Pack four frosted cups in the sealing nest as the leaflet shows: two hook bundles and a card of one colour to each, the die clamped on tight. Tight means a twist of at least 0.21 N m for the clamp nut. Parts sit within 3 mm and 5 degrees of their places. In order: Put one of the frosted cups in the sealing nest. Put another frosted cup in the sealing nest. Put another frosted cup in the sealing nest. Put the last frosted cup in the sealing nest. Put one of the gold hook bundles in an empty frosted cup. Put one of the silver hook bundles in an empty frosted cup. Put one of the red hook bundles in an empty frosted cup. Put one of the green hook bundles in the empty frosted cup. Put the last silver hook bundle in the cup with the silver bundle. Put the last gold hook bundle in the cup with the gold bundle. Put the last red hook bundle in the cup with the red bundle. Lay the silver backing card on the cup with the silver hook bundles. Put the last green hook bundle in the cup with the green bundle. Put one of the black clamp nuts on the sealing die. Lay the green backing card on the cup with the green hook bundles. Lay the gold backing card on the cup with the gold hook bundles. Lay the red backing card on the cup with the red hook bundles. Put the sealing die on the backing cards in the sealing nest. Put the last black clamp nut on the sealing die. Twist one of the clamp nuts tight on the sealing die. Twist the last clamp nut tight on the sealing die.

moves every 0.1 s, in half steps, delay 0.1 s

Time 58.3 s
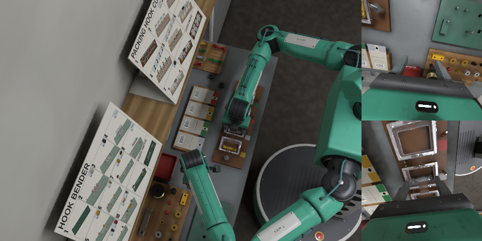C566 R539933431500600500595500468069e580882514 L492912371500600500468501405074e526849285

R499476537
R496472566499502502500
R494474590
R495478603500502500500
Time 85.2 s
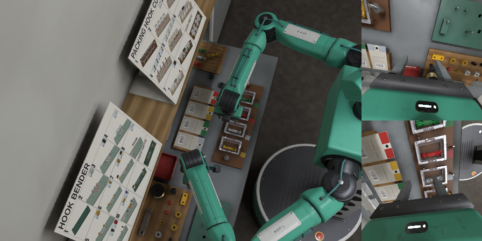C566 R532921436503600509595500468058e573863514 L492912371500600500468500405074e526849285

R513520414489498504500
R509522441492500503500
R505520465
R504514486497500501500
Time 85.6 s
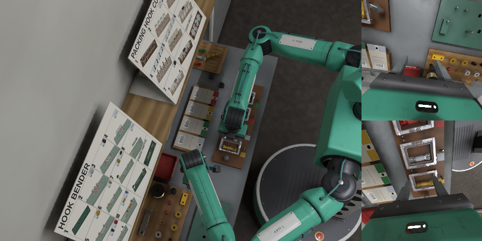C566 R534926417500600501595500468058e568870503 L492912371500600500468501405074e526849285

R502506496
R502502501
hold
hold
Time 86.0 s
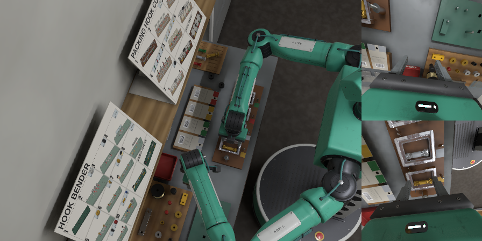C566 R534928415500600500595500468058e568871502 L492912371500600500468500405074e526849285

hold
hold
R496498523503500499511
R491498549505500498500e510484526
R483498576508500497500
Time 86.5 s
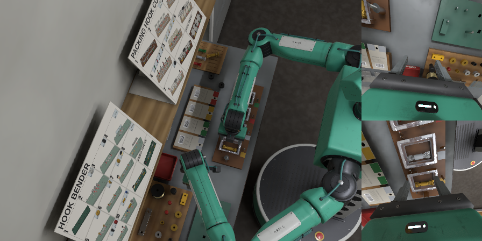C566 R534928417500600501595500468066e569871503 L492912371500600501468501405074e526849285

R479496596512500497500
R476496606518500495500
R473494608520502494500
R472492610521502492500
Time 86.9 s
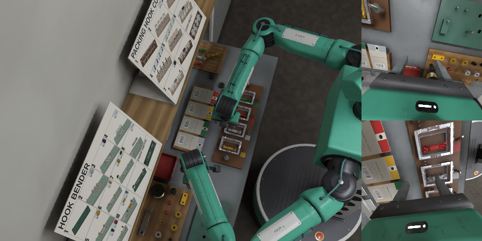C566 R528928439504599512595500468069e573866512 L492912371500600500468500405074e526849285

R470492614524500491500
R471494612526500492500e504468515
R472494610526502492500e503470512
R474494611526502492500e504478511
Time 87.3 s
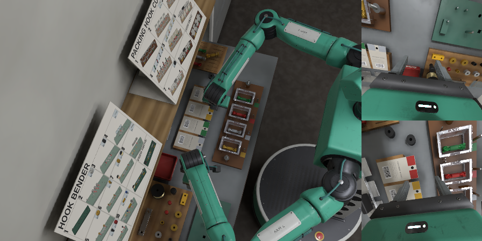C566 R521927464510595529594500467069e575860517 L492912371500600500468500405074e526849285

R475496614526500492500e503482508
R477496615526500492500e500480504
R477496613526500492500
R476496610524500491500
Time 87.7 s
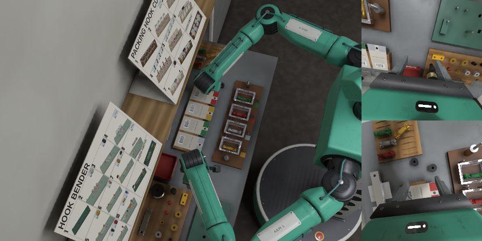C566 R515926489517587546594500466069e576855520 L492912371500600500468500405074e526848285

R476498610523500493500
R475502609522500495500
R475508607520500494500
R478514597517500497500e487506485
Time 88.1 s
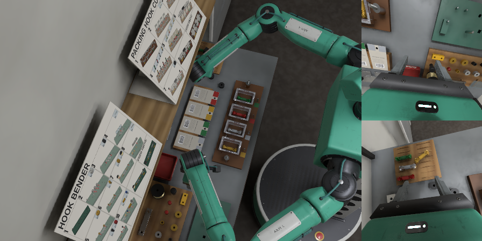C566 R509926513522577560594499466069e576853520 L492912371500600500468500405074e526848285

R478518582512500497500
R482518558507498499500
R490518533504498500500
R496512514
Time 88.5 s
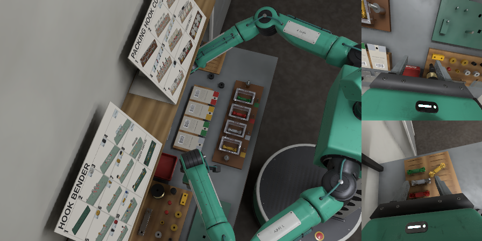C566 R504930529525571566594499466069e574855518 L492912371500600500468500405074e526848285

R499506502
hold
hold
hold
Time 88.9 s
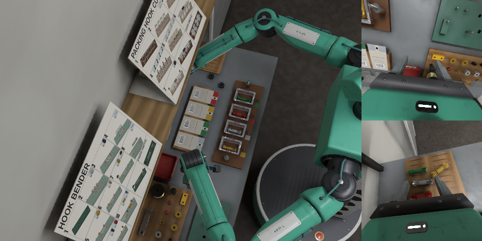C566 R504932530524571566594500466069e574856517 L492912371500600500468500405074e526848285

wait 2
R502504496500502500500
R502512495500504500500
R502518495
R503518499
R503512499
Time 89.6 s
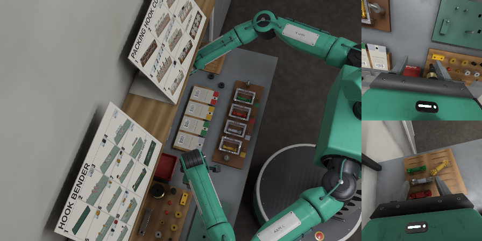C566 R504934529525571566593500464069e573858515 L492912371500600500468500405074e526848285

hold
hold
hold
R502498501500500500489
hold
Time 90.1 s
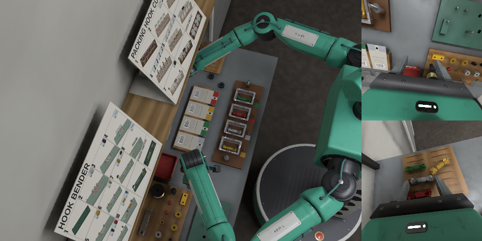C566 R504936529525571566593500464069e573859515 L492912371500600500468500405074e526848285

hold
hold
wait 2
R504478500
R507458494499500502500
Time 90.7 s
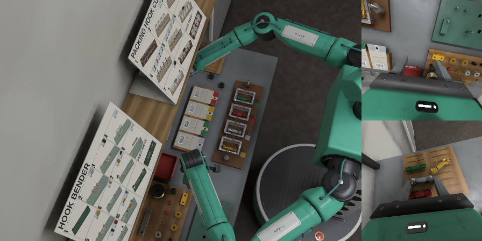C566 R504936529525571566593500464061e573859514 L492912371500600500468500405074e526848285

R512446473494500504500
R524448447489500504500e513466524
R530458424484500506500e512472521
R534472410481500507500
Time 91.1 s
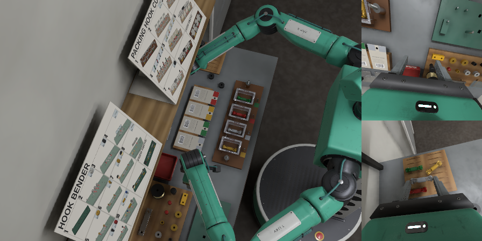C566 R505928525524573564594500465061e575853520 L492912371500600500468500405074e526849285

R539482405480500506500
R544490403475500506500
R545492400474498508500
R545492400474498510500e514506513
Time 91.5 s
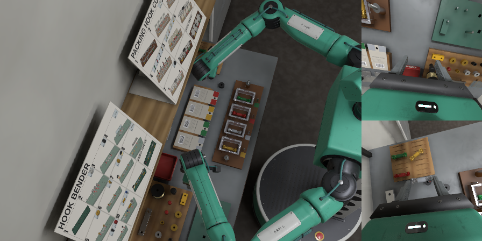C566 R514922503519584551594500465061e579851524 L492912371500600500468501405074e526849285

R545494397472500509500
R543498396472500509500
R543502396472498509500
R543502396473500507500
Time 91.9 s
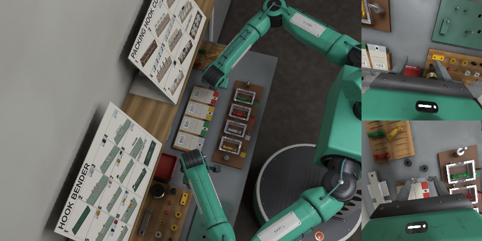C566 R524921480511593534594501467061e582853527 L492912371500600500468500405074e526849285

R540504397473500507500
R540508397474498508500e497526492
R540514397476498509500e491528485
R539518399480500506500e488534479
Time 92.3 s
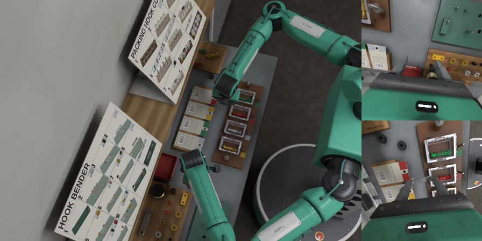C566 R532921458505599515595500468061e583859526 L492912371500600500468500405074e526849285

R535518413482500505500e488536477
R530518428487500505500e488530477
R522518453492500503500
R512516473495500502500
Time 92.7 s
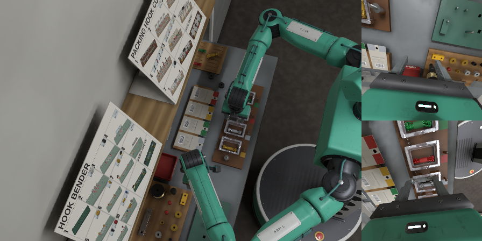C566 R540926439500600502595500468061e580865521 L492912371500600500468500405074e526849285

R506510487
R503506497
hold
hold
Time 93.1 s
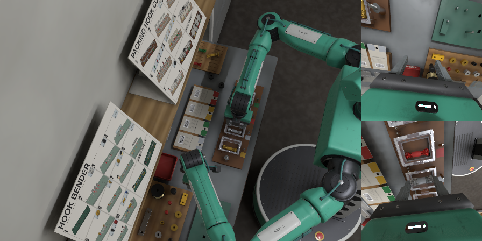C566 R541928435500600500595500468061e579868520 L492912371500600500468500405074e526849285

hold
hold
R502498501
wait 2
R502508501
R503518499
R503520499
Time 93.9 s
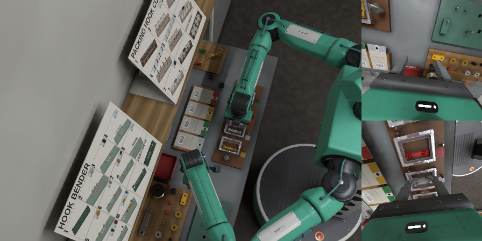C566 R541929435500600500595500468061e579868520 L492912371500600500468500405074e526849285

R502516501
hold
hold
hold
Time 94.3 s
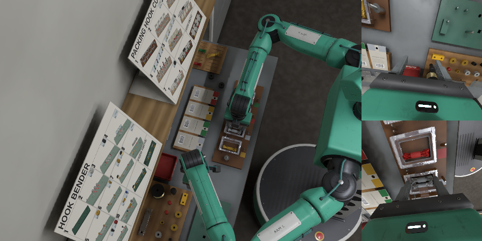C566 R541933435500600500595500468061e580870519 L492912371500600500468500405074e526849285

R502500501500500500509
hold
hold
hold
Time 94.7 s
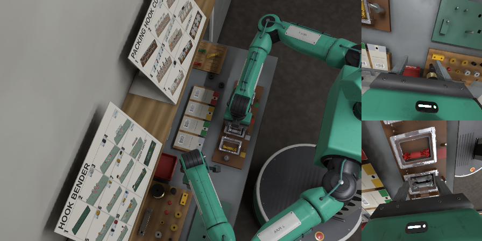C566 R541933435500600500595500468070e580870519 L492912371500600500468500405074e526849285

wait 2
R500486515500498500500
R497474536500496500500
R496468566500494500500
R494468590500490500500
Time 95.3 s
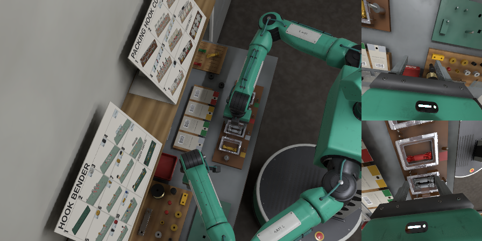C566 R540930439500600500595500469070e581868522 L492912371500600501468501405074e526849285

R493474602500486500500
R491478608500484500500e558470555
R490484610500484500500e560470551
R492490610500482500500e559476544
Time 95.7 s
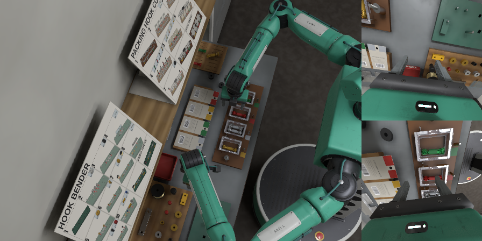C566 R538925460500600500598500478070e593862535 L492912371500600500468500405074e526849285

R491494608500482500500e557480539
R491496606500482500500
R489498607502480501500
R484500607502480501500
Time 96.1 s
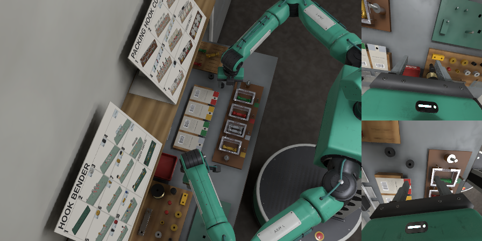C566 R536923481500600500600500490070e606857544 L492912371500600500468500405074e526849285

R480502607500482500500
R478506606500484500500
R474512605502484501500
R470516600502484501500e500498500
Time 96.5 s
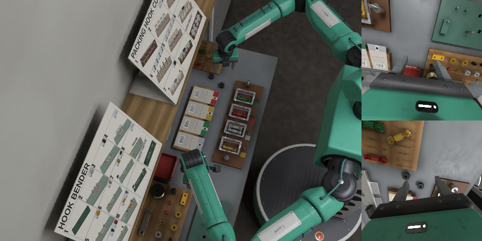C566 R531924508501600499600499506070e614856548 L492912371500600500468500405074e526849285

R466520590502488501500e489500495
R461520577501490503500e476508489
R470520552e475510488
R480516528502496501500
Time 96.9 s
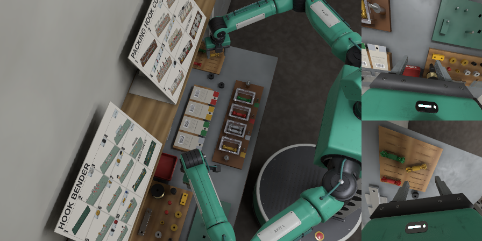C566 R523929528500600500599500516070e613856547 L492912372500600500468500405074e526849285

R493510510502498501500
R500504500
hold
hold
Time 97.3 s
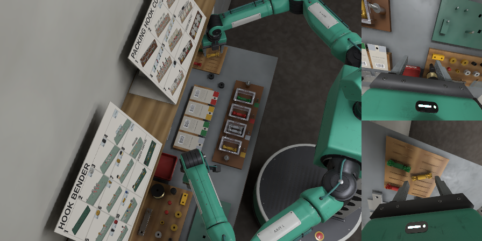C566 R520932532500600500598500518070e611857546 L492912371500600500468500405074e526849285

hold
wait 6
R502504501
R504510502500502500500
R504516502
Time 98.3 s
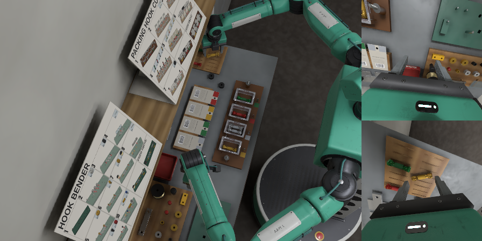C566 R520932532500600500598500518070e611857546 L492912371500600500468500405074e526849285

R502516501
R500510500
hold
hold
